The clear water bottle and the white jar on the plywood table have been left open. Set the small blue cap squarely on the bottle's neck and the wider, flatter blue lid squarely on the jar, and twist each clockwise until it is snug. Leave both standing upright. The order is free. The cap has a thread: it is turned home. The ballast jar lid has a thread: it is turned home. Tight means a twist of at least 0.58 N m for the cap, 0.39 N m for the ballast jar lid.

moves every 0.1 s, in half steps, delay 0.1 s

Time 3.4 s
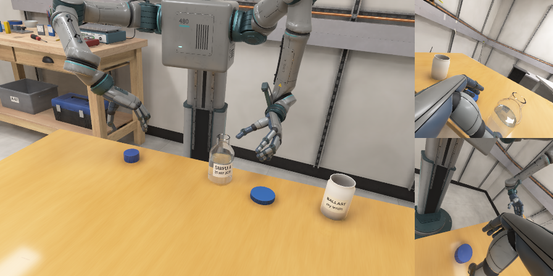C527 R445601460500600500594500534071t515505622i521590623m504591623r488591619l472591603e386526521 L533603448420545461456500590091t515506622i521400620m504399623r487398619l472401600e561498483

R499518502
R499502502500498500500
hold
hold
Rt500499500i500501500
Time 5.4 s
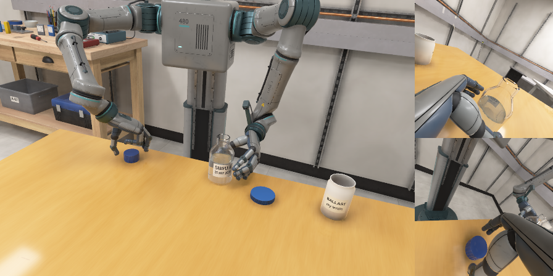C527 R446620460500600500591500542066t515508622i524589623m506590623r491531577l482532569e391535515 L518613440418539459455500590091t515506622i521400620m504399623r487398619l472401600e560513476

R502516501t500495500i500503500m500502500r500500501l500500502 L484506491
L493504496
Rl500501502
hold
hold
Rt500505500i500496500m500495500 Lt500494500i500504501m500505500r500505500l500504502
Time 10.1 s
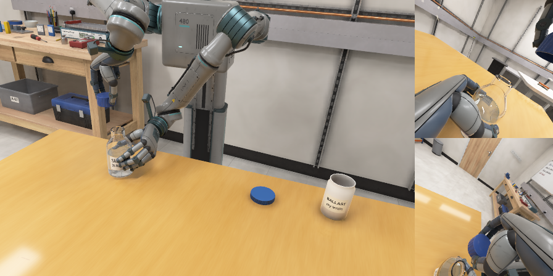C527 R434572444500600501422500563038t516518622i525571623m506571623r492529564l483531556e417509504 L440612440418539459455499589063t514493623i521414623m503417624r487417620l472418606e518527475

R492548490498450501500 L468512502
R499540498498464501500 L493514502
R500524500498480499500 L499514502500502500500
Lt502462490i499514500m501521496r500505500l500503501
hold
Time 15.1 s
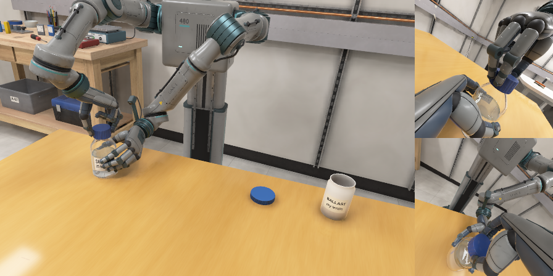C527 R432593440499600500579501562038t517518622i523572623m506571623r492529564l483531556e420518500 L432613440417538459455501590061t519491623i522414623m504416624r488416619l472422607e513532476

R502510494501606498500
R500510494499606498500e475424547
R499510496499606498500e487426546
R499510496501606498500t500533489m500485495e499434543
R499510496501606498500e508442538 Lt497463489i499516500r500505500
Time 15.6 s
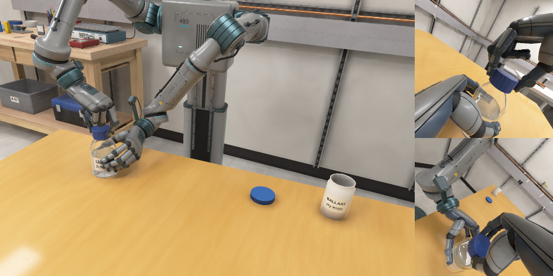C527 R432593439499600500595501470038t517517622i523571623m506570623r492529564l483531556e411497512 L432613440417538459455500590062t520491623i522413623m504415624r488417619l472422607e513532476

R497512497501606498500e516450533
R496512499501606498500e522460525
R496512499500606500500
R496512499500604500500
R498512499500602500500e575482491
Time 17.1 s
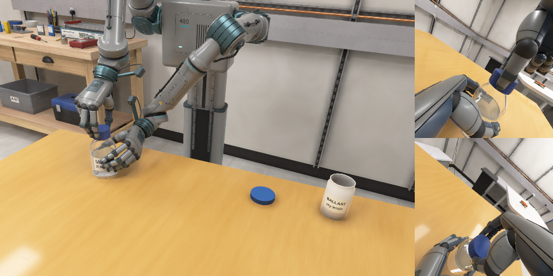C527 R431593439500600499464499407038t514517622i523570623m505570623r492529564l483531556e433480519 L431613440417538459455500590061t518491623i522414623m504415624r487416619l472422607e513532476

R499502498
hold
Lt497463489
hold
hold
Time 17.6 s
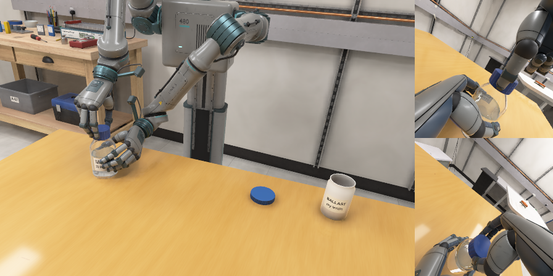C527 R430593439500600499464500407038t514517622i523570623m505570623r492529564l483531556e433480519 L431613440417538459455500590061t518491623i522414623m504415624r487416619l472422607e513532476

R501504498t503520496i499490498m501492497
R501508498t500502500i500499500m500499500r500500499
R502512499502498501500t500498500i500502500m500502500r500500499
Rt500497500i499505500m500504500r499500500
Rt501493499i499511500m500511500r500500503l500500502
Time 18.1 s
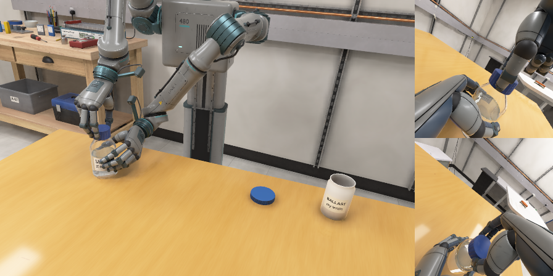C527 R431594439500600500464500407041t514515622i524571623m505571623r492529564l483531556e433481518 L431613440417538459455500589061t518491623i522414623m504415624r487416619l472422607e513532476

R501506498500500500500t501490499i500514500m500516500r500499505l500500505
Rt501494500m501512500r500501509l500500510
Rt500499500m501505500l500500506
R501502498500488500500t500503501r499501505l499501508
R501502498500466500500r499501503
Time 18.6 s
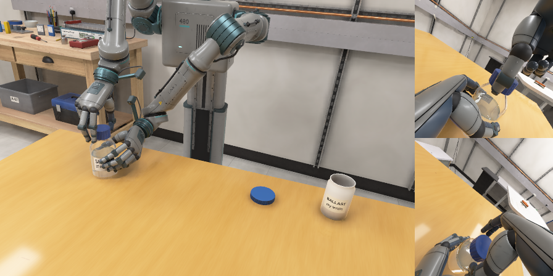C527 R431595439500600500464500407065t515506622i523586623m506587623r492529573l483531564e434481518 L431613440417538459455501590061t518491623i522414623m504415624r487416619l472422607e513532476

R499502498500440500500t500502500r499501503l500501505
R499500498500416500500r500501502
R501500498500402500500r500501501
R502500501500398500500e445528497
R502500501500396500500l500501501
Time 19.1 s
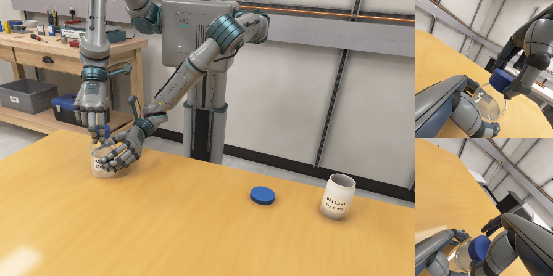C527 R432595438500600500523500403062t515509622i523586623m506586623r491531578l482532570e418484520 L431613440417538459455501590061t518491623i522414623m504415624r487416619l472422607e513532476

R502500501500396500500
R500502500501396498500e478554467
R498502499501398498500
R500502500500398500500
R499502502500398500500
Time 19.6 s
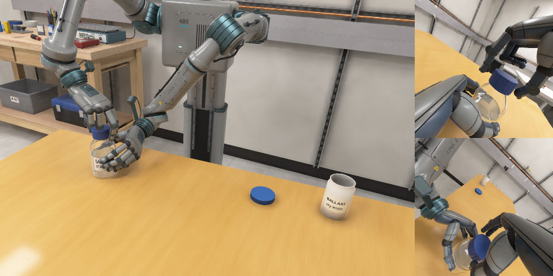C527 R432595439500600500593500463062t515509622i523586623m506586623r491531578l482532570e411496513 L431613440418539459455501590061t518491623i522414623m504415624r487416619l472422607e513532476

R499502502500398500500
R500502500500398500500
R502502501500398500500
R502502501500396500500
R500502500500398500500
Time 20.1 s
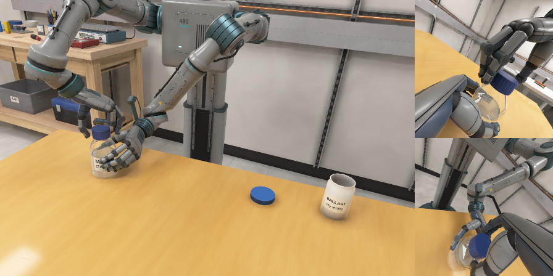C527 R432595440500600499584501555062t515509622i523586623m506586623r491531578l482532570e416517501 L431614440417538459455501590061t518491623i522414623m504415624r487416619l472422607e513532476

R500504500500396500500
R502504499500396500500
R502502499501398502500
R502500499501404502500
R502500499500416500500e520450503
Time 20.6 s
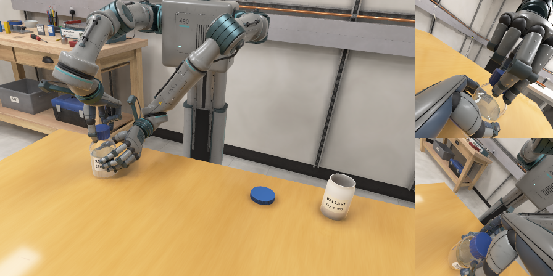C527 R431595440500600500504500600062t515509622i523586623m506586623r491531578l482532570e431528496 L431614440417538459455501590061t518491623i522414623m504415624r487416619l472422607e513532476

R500500500500438500500
R500500500500468500500
hold
hold
R501502498500500500500
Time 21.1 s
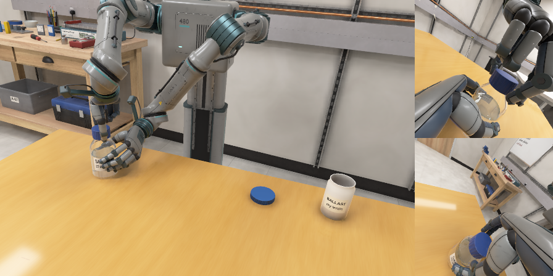C527 R431595440500600500459500591062t515509622i523586623m506586623r491531578l482532570e434520497 L431614440417538459455501590061t518491623i522414623m504415624r487416619l472422607e513532476

hold
hold
Rt500504500i500495500m500495500
hold
Rt500504500i500495500m500495500
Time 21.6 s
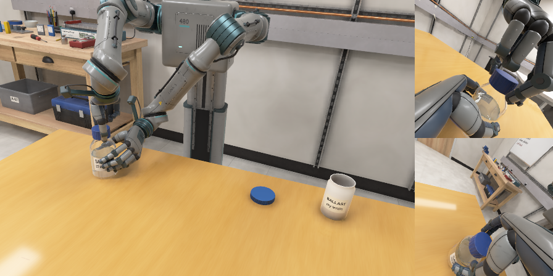C527 R431595440500600500459500591060t515510622i523585623m506585623r491531578l482532570e434520497 L431614440417538459455501590061t518491623i522414623m504415624r487416619l472422607e513532476

Ri500495500m500495500
Rt500502500i500495500m500495500
Rt500502500i500495500m500495500
Rt500503500i500495500m500495500
Rt500503500i500495500m500495500
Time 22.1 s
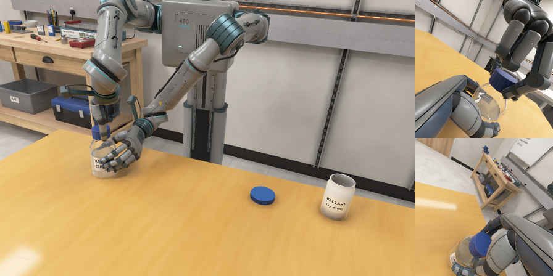C527 R431595440500600500459500591047t515515622i523577623m506577623r491531578l482532570e434520497 L431614440417538459455501590061t518491623i522414623m504415624r487416619l472422607e513532476

Rt500503500i500498500m500495500
Rt500504500i500501500m500499500
Ri500496499m500497499
Rt501517496i499489498m500491497r500499496l501499498
Rt503528491i498483497m499484494l501499496
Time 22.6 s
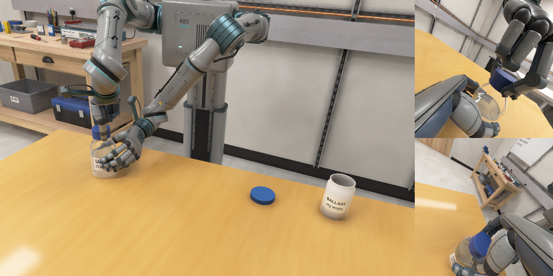C527 R431595440500600500459500591042t515517622i524575623m506573623r491531578l482532570e434520497 L431614440417538459455500590061t518491623i522414623m504415624r487416619l472422607e513532476

Rt503532489i498482497m499483494r500499496l502499496
R499500498t503530491r500499496l502500496
R499500498500514500500t504532489i498480496m500482494r500499496l502500496
R501502498500540500500t503525493i499484497m500486496r500499496l501499496
R501504498500568500500t504526492r500499496l501499496
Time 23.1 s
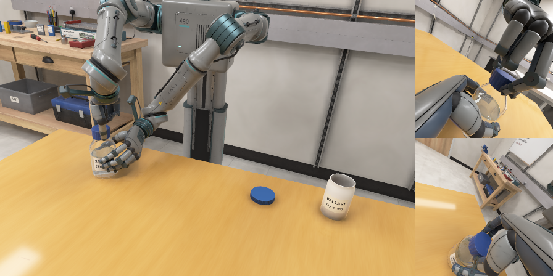C527 R431595440500600500463500593038t514519622i524573623m506571622r492530573l483531564e434521497 L431613440417538459456500590061t518491623i522414623m504415624r487416619l472422607e513532476

R499504496500588500500t504529491i498483497m499484495r500499496l500499496
R499504496501600498500t504533488i497481496m499483494r500499496
R499502496501606498500r500499496l500500498
R499502496502606499500r500500496
R501502496501604498500t505532489r500500496l500501499 Lt499463490
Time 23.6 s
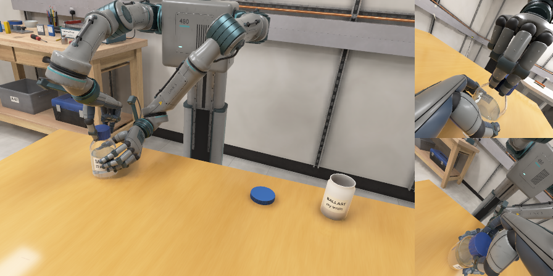C527 R432595440499600500541501591038t514519622i524573623m506571623r492528568l483530558e428528496 L431614440417538459456500590061t518491623i522414623m504415624r487416619l472422607e513532476

R501502496501606498500
R499500496501606498500
R499500496499606498500
R499500496499604498500e468416549
R499500498499602498500
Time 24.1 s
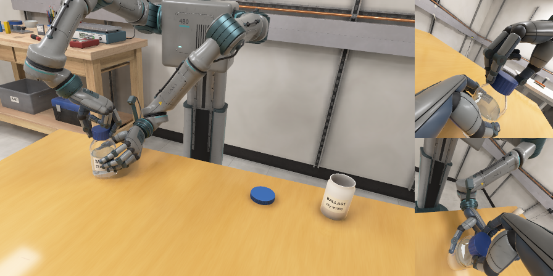C527 R432595439499600500599501517038t516519622i524573623m506571623r492528565l483531557e412509505 L431614440417538459456500590061t518491623i522414623m504415624r487416619l472422607e513532476

R499500498501600498500
R499500498501584498500
R501502498498562499500
R501500498498544499500e510474515
R499500496500538500500
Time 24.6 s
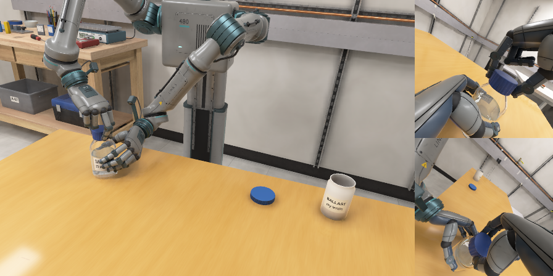C527 R431595439500600500580501441038t513518622i524572623m506571623r492528565l483531557e410493516 L431614440417538459456500590061t518491623i522414623m504415624r487416619l472422607e513532476

R499502496500536500500
R499502496498536499500t511534488i497484496r500501498
R497502497498534499500
R497502497500524500500t516534488
R497502497500518500500
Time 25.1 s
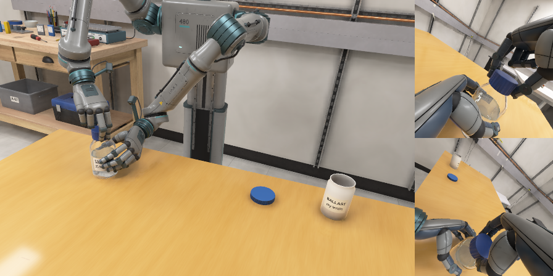C527 R431595439500600500558500418037t506518621i525570623m506571623r492529564l483531557e413488518 L431613440417538460456500590062t518491623i522414623m504415624r487416619l472422607e513532476

R497502495500516500500t519534488m499482493
R499502498500496500500 L498500499500500500500
Rt521534487i496484496
hold
L502502501
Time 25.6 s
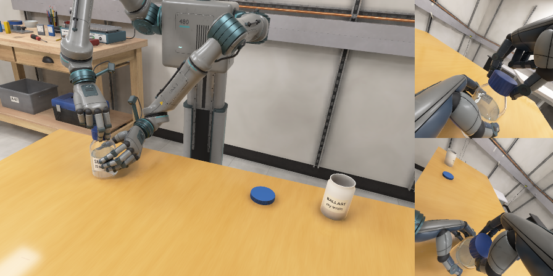C527 R431596439500600500555500417037t509518621i525570623m506571623r492529564l483531556e413488519 L431613440416538461458500591062t516491623i521414623m504415624r487416619l472422607e514531476

hold
R502502501500504500500t519535487i496483496m500483494 Lt502463490m500524495
R500502500500512500500
R500502500501518498500
R502502501501520498500t521535487i496482496
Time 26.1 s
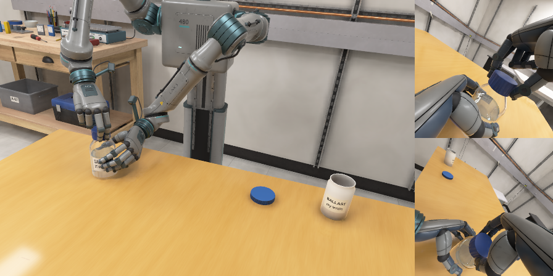C527 R431596439500600500553500415037t509518621i525571623m506571623r492529564l483531557e413487519 L431613440416538461458500591062t516491623i521414623m504415624r487416619l472422607e514531476

R500502500500522500500
R501502498500522500500
R501502498500522500500
R501502498500516500500
R501502498500512500500
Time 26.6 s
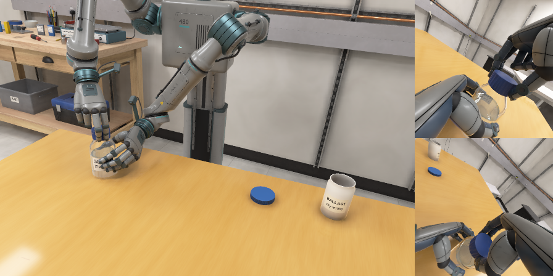C527 R431595439500600500539500408038t509518621i526571623m507571623r492529564l483531557e414486520 L431613440416538462459500591062t516491623i521414623m504415624r487416619l472422607e514531476

R501502498500512500500i495482495 Lt503463490
R501502498500512500500
R500500500500498500500 L500500500500500500500
hold
hold
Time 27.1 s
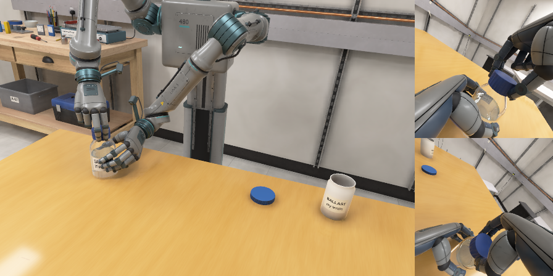C527 R431595439500600500538500407038t510518621i525571623m507571623r492529564l483531557e415486520 L431613440415538463460500592062t516491623i521414623m504415624r487416619l472422607e514531476

R501500498
hold
Rt512523495i497489498m499489497
Rt502504500i499498500m500498500r500500499
Rt500498500i500502500m500502500r500500499l500500499 Lt504463490
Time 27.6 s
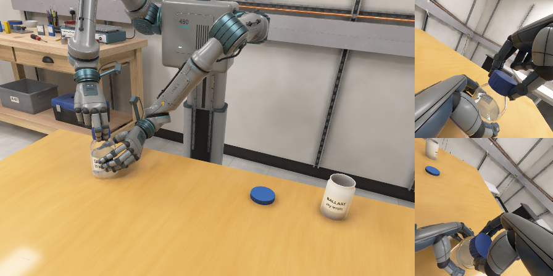C527 R431595439500600501539500408038t511518622i525571623m506571623r492529564l483531557e415486520 L431613440415538464461500592062t516491623i521414623m504415624r487416619l472422607e515531476

Rt501497500i500504500m500504500r499500500l499500500 L502498501
Rt503494500i500508500m500508500r500500502l500500502 L502498501
Rt504485499i500520499m500518499r500501505l500500505
Rt503489500i499517500m500515500r500501505l500500509
Rt502494500i499509500l500501510
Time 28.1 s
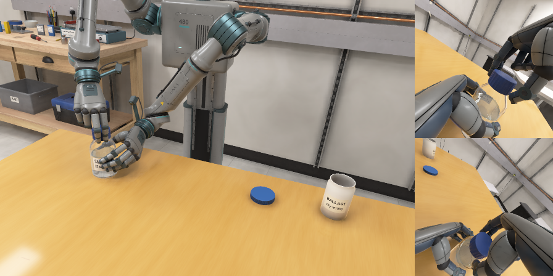C527 R431596439500600500537500407057t512509622i525581623m506581623r492529566l482531558e415486520 L431613440416538462459500591061t519491623i521414623m503416624r487417619l472422607e514531476

Rt501500501i499501500r500500506l500501506 Lt500462490
Rt501501500r499500506l500502504
R499492502500504500500t501501500l501501502
R499470502500514500500r499501503l500501502 L500500500
R498448501500524500500r500501502 L500500500502500501500
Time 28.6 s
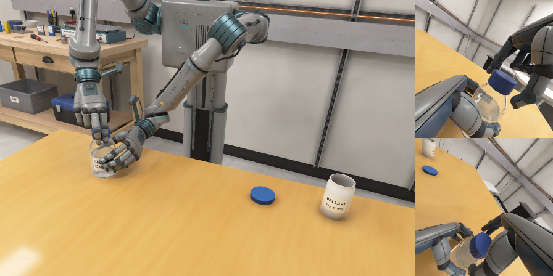C527 R431595439500600500536500407072t515504622i524590623m506591623r491530575l482532567e415485520 L431613440416538462459500591061t518491623i521414623m503416624r487417619l472422607e514531476

R491428504500532500500r500501502l500500502
R478422506500540500500 L502496501
R458428511500542500500l501500502 L506484502
R448440515500538500500 L525476500
R457456513502526501500 L565482499500498500500
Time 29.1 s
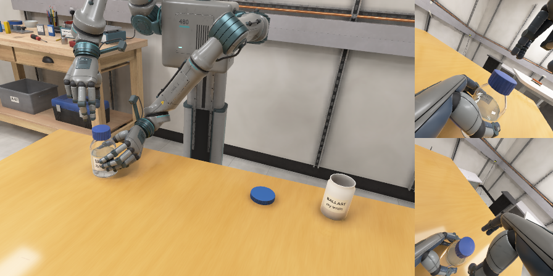C527 R425577440501600500505500400071t515504622i524590623m506591623r491531578l482532570e433473529 L432612440416538462459500591061t518491623i520414623m503416624r487417619l472422607e515530476

R473472507502516501500e548496507 L599494500t499462490i501516501
R489488503501508502500 L616500500499498502500
L616500500499496502500
R500500500500500500500 L613500502
L612500501500498500500
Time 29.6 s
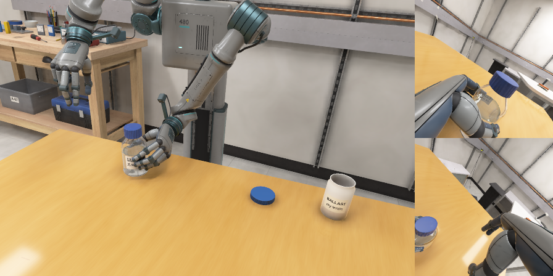C527 R419570442500600500491500400071t515504622i524590623m506591623r491531579l482532570e443471531 L457610440416538460457500590062t515493623i521415623m503417624r487417619l472422607e528521473

R499500502 L616502500t503460489i500514500m501521495
L616502500500496500500
L615502502
L613500502500498500500
L613502504500498500500
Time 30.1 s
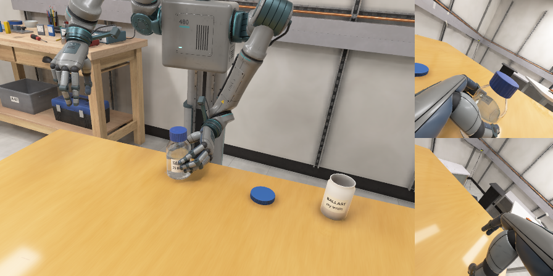C527 R419571442500600500491500400071t515504622i524590623m506591623r491531579l482532570e443471531 L488611440417538459455500589062t515493623i522415623m503417624r487417619l472422607e544516473

L607504502t504460489r500504500
L591510502500496500500
L564516501
L533518501
L510514501
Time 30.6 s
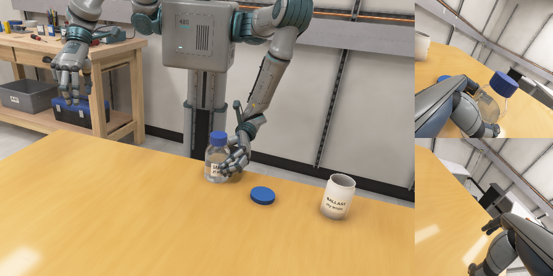C527 R419570442500600500491500400071t515504622i524590623m506591623r491531579l482532570e443471531 L513613440418538457454500589062t518493623i522415623m503417624r487418619l472422607e556515474

L504512501
hold
hold
Lt497460489r500503500
L502510501504500499500
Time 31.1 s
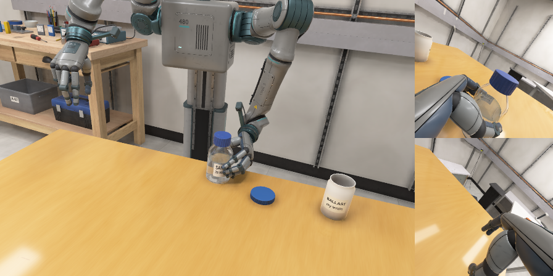C527 R419570442500600500491500400071t515504622i524590623m506591623r491531579l482532570e443471531 L514613440418537456453501588062t521493623i523415623m504418624r487419619l472422607e557516474

hold
hold
R503500497
Lt496460489
hold
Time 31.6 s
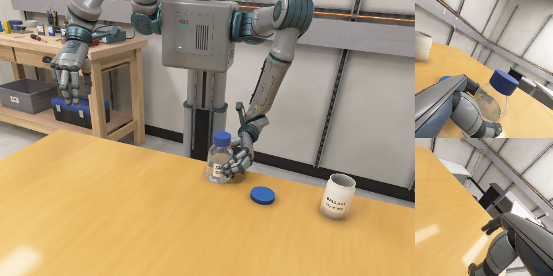C527 R419570442500600500491500400071t515504622i524590623m506591623r491531579l482532570e443471531 L514613440418538457454501589062t521493623i523415623m504418624r487419619l472422607e557516474

hold
L501500498500500500500
Lt495460489m501520496
hold
hold
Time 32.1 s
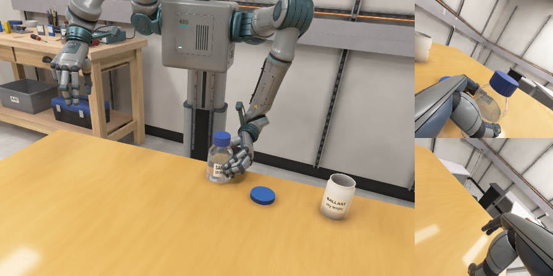C527 R419570442500600500491500400071t515504622i524590623m506591623r491531579l482532570e443471531 L514613440418537457454501589062t518493624i522415623m504418624r487419619l472422607e557515474

L501502498
L500498500
hold
hold
hold
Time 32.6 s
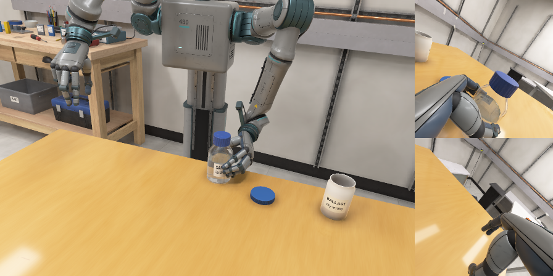C527 R419570442500600500491500400071t515504622i524590623m506591623r491531579l482532570e443471531 L514613440418538457454501589062t517493623i522415623m504417625r487418620l472422607e557515474

L500498500500500500500
Lt500460489i499514500m500521495r501504499
hold
hold
L502502501t500471494i500509500m501515497r501503500
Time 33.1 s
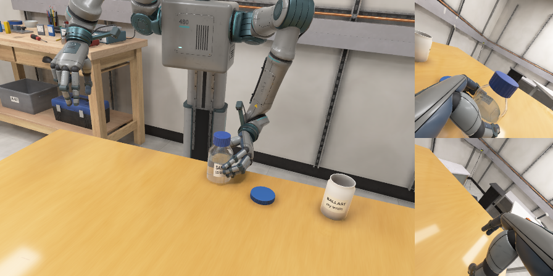C527 R419570442500600500491500400071t515504622i524590623m506591623r491531579l482532570e443471531 L514613440418538457454500589062t516493623i521415623m504417625r487418619l472422607e557515475

L502508501t500491499i500502500m500504499r500501500
L504514501502500499500t500501500i500498500m500499500r500499500l500499500
L504514501t499504500i500496500m500497500r500497500l500497500
Lt498506499i500495499m500494500r500494500l500493499
Lt497515497i500484496m500481498r500486500l501482494
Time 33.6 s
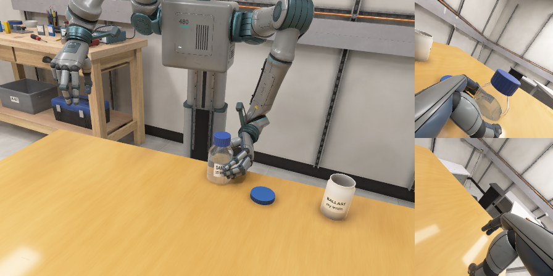C527 R419570442500600500491500400071t515504622i524590623m506591623r491531579l482532570e443471531 L514614440418538457454500589067t518496623i522412623m504415624r487416619l472421607e557516474

Lt498511498i500487496m500485498r500485500
Lt499505499i499493498m500491499l500489496
L505496505t499499500i499501500l499495498
L528486518499498502500t500498501m500501500
L557474528500496500500
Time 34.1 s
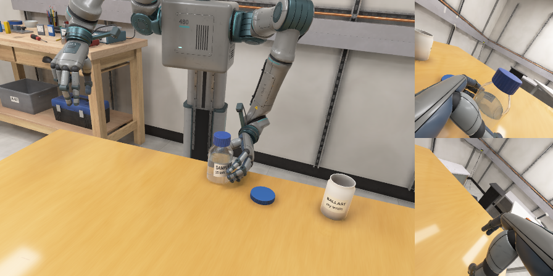C527 R419570442500600500491500400071t515504622i524590623m506591623r491531579l482532570e443471531 L515615440418539457454500589093t515507621i521400620m504399623r487400619l472403601e557516474

L587460530504500495500t500499500
L603450518508510488500t500499500e511418536
L605446479514520471500e466398541
L601444440518528457500e429402539
L602442422518530449500
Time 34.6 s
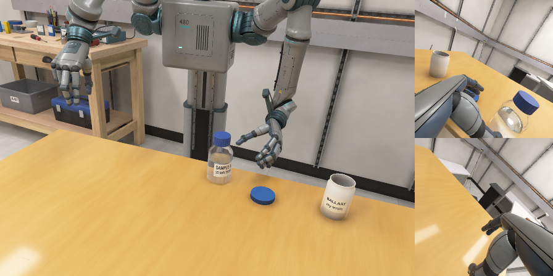C527 R419570442500600500491500400071t515504622i524590623m506591623r491531579l482532570e443471531 L537604444420549465459499591090t515505622i521401620m504400623r487399619l472402600e559499482

L603442420515530444500
L602442422513530443500
L602442422509532444500
L597446425505532443500
L593452426503530443500
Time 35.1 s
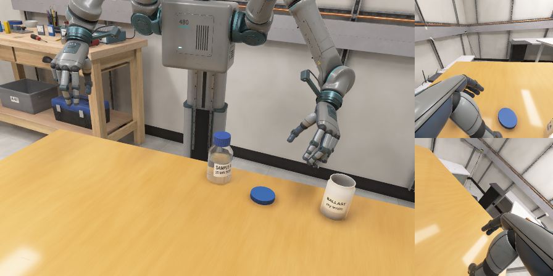C527 R419570442500600500491500400071t515504622i524590623m506591623r491531579l482532570e443471531 L565590424448585494488500599090t515505622i521401620m504400623r487399619l472402600e544488486

L579474437499530444500
L559502452496530447500
L535532472495524457500
L509546490495516472500
L498534499498510485500
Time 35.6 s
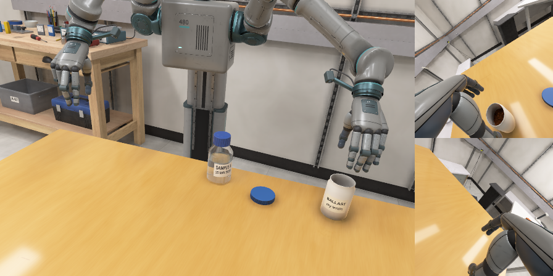C527 R419570442500600500491500400071t515504622i524590623m506591623r491531579l482532570e443471531 L585587410493600501515500599090t515505622i521401620m504400623r487399619l472402600e541496481

L498512501
hold
hold
L494530492t500499500m500501500r501501500l500501500
L491560487
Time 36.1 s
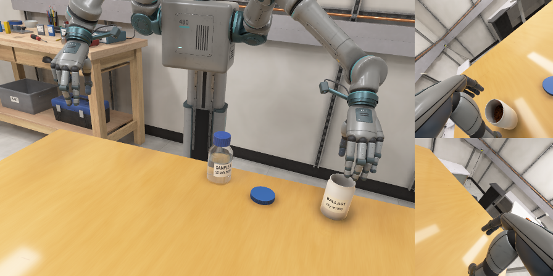C527 R419570442500600500491500400071t515504622i524590623m506591623r491531579l482532570e443471531 L585591409500600501520499598090t515505622i521401620m504400623r487399619l472402600e540497480

L494574490
L497570495498500499500l500499500
L500546500
L499520502
Lt500496500i500497499m500501500l500501500
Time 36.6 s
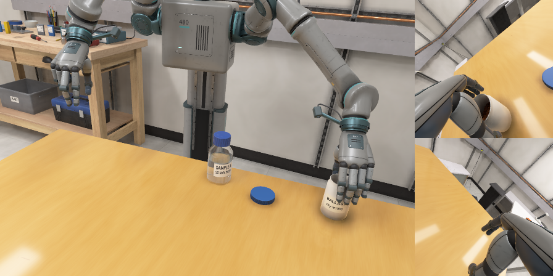C527 R419570442500600500491500400071t515504622i524590623m506591623r491531579l482532570e443471531 L584608408500600500520500598088t515504622i521401620m504401623r488400619l472402600e543506476

L500502500t500490501i500500501m500503500
Lt500501500m500501500
Li500501501m500499500l500499500
Lt500500499i500503501m500504500r500506500
Li500504501m500505500
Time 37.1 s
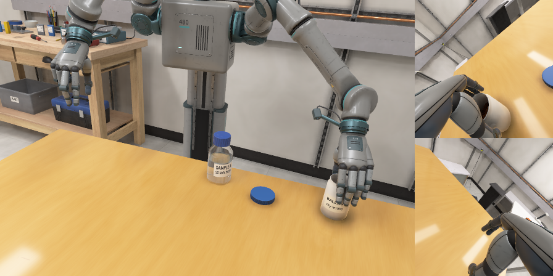C527 R419570442500600500491500400071t515504622i524590623m506591623r491531579l482532570e443471531 L584608408500600500520500598086t515502622i521401620m504402623r488400619l472402600e543507476

Li500504501r500506500l500502501
Lt500495500i500504501m500505500r500506500l500503502
Lm500505500r500506500
Lt500496500i500502501m500505500r500506500l500502501
Lt500497500i500504501m500505500r500506500l500503502
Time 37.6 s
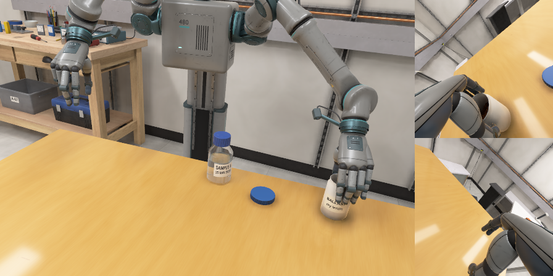C527 R419570442500600500491500400071t515504622i524590623m506591623r491531579l482532570e443471531 L584608408500600500520500598073t515496622i521406622m504409623r488410619l472404602e543507476

Li500505501m500505500r500506500l500504502
Lt500497500i500505501m500505500r500506500l500504502
Lt500502500i500505500m500505500r500505500l500504502
Li500505500m500505500r500505500l500504501
Lm500505500r499505500l500504501
